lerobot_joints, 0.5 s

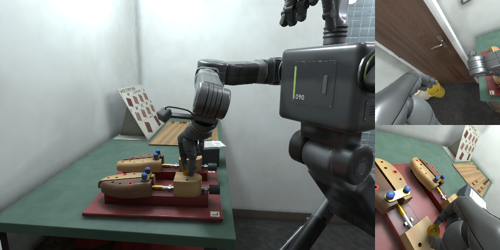R joints 91 -6 -101 60 80 -114 157, 495 -6 101, 0 0 -100, -4 -100 0, 10, tips 13 28 124, 15 63 126, 7 43 66, -10 41 59, -22 40 53. L joints 135 55 -80 117 98 -105 67, 358 225 445, 0 0 -100, -100 -10 0, 96, tips 15 12 123, 21 -106 124, 4 -106 125, -13 -107 122, -28 -104 102. Torso joints 298. Base. Camera 736 569 361, -38 -90 -22, -92 39 0
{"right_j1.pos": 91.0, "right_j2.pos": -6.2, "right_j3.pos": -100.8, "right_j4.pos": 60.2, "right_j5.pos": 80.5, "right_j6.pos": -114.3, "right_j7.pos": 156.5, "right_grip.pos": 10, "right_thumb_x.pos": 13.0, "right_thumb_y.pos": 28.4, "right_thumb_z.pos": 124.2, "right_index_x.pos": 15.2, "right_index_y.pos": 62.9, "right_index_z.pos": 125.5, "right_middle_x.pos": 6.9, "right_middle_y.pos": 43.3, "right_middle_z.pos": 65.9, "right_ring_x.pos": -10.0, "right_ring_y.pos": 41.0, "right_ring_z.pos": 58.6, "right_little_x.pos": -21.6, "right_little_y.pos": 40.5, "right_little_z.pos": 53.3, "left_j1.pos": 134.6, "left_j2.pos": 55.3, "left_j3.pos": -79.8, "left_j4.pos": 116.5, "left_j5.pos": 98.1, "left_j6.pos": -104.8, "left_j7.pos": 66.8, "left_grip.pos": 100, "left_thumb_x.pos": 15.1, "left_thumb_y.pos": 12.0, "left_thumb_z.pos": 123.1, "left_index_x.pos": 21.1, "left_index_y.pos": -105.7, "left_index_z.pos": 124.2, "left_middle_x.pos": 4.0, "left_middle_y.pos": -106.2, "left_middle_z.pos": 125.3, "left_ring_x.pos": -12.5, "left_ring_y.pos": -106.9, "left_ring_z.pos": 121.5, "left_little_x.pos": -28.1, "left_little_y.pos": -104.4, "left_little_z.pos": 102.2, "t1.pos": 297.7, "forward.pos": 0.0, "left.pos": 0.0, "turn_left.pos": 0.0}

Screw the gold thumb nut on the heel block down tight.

{"right_j1.pos": 92.4, "right_j2.pos": -12.6, "right_j3.pos": -107.8, "right_j4.pos": 41.0, "right_j5.pos": 98.9, "right_j6.pos": -115.1, "right_j7.pos": 171.5, "right_grip.pos": 0, "right_thumb_x.pos": 18.4, "right_thumb_y.pos": 46.1, "right_thumb_z.pos": 119.2, "right_index_x.pos": 18.1, "right_index_y.pos": 46.8, "right_index_z.pos": 119.6, "right_middle_x.pos": 6.9, "right_middle_y.pos": 43.9, "right_middle_z.pos": 63.2, "right_ring_x.pos": -10.0, "right_ring_y.pos": 41.9, "right_ring_z.pos": 56.5, "right_little_x.pos": -21.4, "right_little_y.pos": 41.1, "right_little_z.pos": 51.6, "left_j1.pos": 134.6, "left_j2.pos": 55.2, "left_j3.pos": -79.8, "left_j4.pos": 116.5, "left_j5.pos": 98.1, "left_j6.pos": -104.8, "left_j7.pos": 66.9, "left_grip.pos": 100, "left_thumb_x.pos": 15.0, "left_thumb_y.pos": 12.0, "left_thumb_z.pos": 123.1, "left_index_x.pos": 21.1, "left_index_y.pos": -105.6, "left_index_z.pos": 124.2, "left_middle_x.pos": 4.0, "left_middle_y.pos": -106.2, "left_middle_z.pos": 125.3, "left_ring_x.pos": -12.6, "left_ring_y.pos": -106.9, "left_ring_z.pos": 121.5, "left_little_x.pos": -28.1, "left_little_y.pos": -104.4, "left_little_z.pos": 102.2, "t1.pos": 297.7, "forward.pos": 0.0, "left.pos": -0.1, "turn_left.pos": 0.0}
